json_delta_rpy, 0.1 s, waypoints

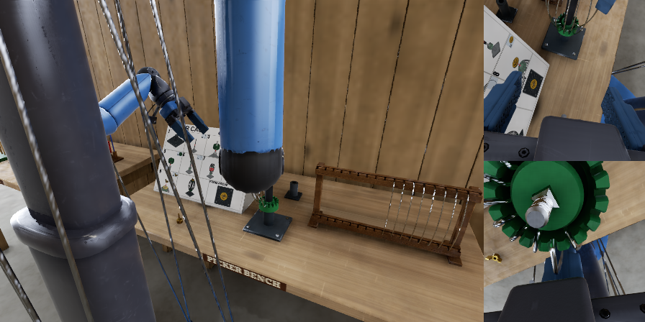R 309 -125 977, 1 1 -100, -35 -94 -2, 1. L 353 83 1057, 6 -67 -74, -100 -9 0, 94. Base. Camera -331 -381 1309, 84 38 -40, 40 -92 -3

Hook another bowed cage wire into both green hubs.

{"right": {"position": {"x": -0.7, "y": 1.0, "z": -5.5}, "rotation": {"roll": -0.1, "pitch": 0.0, "yaw": -0.8}, "grip": 0.00}, "left": {"position": {"x": 0.4, "y": -0.6, "z": -0.2}, "rotation": {"roll": 0.0, "pitch": 0.0, "yaw": 0.3}}, "base": {"forward": 0.0, "left": 0.3, "turn_left": 0.0}}
